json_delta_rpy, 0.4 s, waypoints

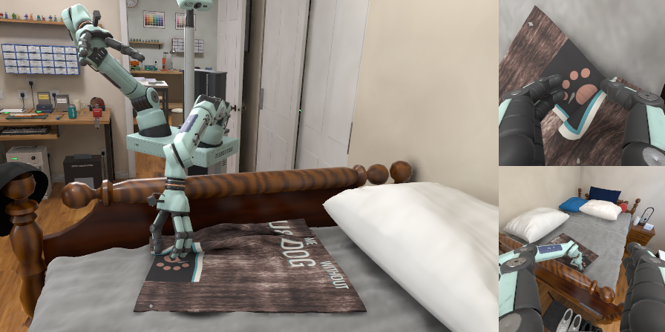R 710 242 1450, 30 87 -39, 94 -33 0, 152, tips 0 -92 177, 15 91 178, -15 91 178. L 843 558 926, 37 14 -92, -20 -95 -22, 65, tips 0 45 177, 15 -42 178, -15 -43 178. Camera 1598 1186 1526, -85 -42 -32, -46 89 5

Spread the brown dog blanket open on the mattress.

{"right": {"position": {"x": -0.1, "y": 0.0, "z": 0.0}, "thumb": {"thumb_x": 0.0, "thumb_y": 0.1, "thumb_z": 0.1}, "index": {"index_x": 0.0, "index_y": -0.6, "index_z": 0.0}, "middle": {"middle_x": 0.0, "middle_y": -0.1, "middle_z": 0.1}}, "left": {"position": {"x": 16.1, "y": -2.5, "z": -7.8}, "rotation": {"roll": 0.9, "pitch": -3.0, "yaw": -0.7}, "thumb": {"thumb_x": 0.0, "thumb_y": 0.0, "thumb_z": -0.3}, "index": {"index_x": 0.0, "index_y": -0.6, "index_z": 0.1}, "middle": {"middle_x": 0.0, "middle_y": 0.0, "middle_z": -0.1}}}
